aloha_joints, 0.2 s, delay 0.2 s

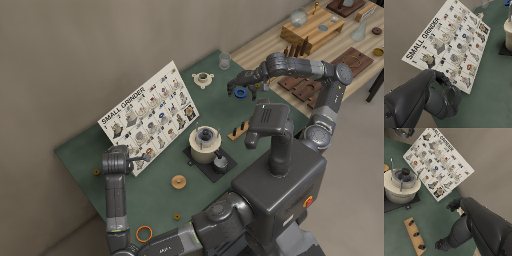R joints 105 70 -64 129 -87 81 -148, 408 -218 1001, 0 0 -100, 87 50 0, 86, tips 15 -4 124, 24 97 125, 6 97 125, -10 40 66, -22 39 59. L joints 65 68 -28 112 84 -85 6, 481 326 952, 0 1 -100, -88 48 0, 50, tips 16 -13 124, 24 -78 125, 6 -79 125, -10 -42 56, -22 -42 51. Torso joints 180. Base. Camera -160 529 2078, 44 -37 -82, -65 -76 -1
[1.134, 1.193, -0.490, 1.952, 1.461, -1.480, 0.111, 0.53, 0.016, -0.013, 0.124, 0.024, -0.078, 0.125, 0.006, -0.079, 0.125, -0.010, -0.042, 0.056, -0.022, -0.042, 0.051, 1.839, 1.215, -1.111, 2.244, -1.521, 1.420, -2.588, 0.90, 0.015, -0.004, 0.124, 0.024, 0.097, 0.125, 0.006, 0.097, 0.125, -0.010, 0.040, 0.066, -0.022, 0.039, 0.059, 0.180, 0.000, 0.000, 0.000]

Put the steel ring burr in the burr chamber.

[1.261, 1.135, -0.517, 2.227, 1.496, -1.600, 0.434, 0.37, 0.017, -0.037, 0.120, 0.023, -0.066, 0.123, 0.006, -0.066, 0.122, -0.011, -0.042, 0.057, -0.021, -0.041, 0.052, 1.837, 1.215, -1.113, 2.243, -1.523, 1.418, -2.589, 0.91, 0.015, -0.005, 0.124, 0.024, 0.097, 0.125, 0.006, 0.098, 0.125, -0.010, 0.040, 0.065, -0.021, 0.039, 0.059, 0.180, 0.000, 0.000, 0.000]
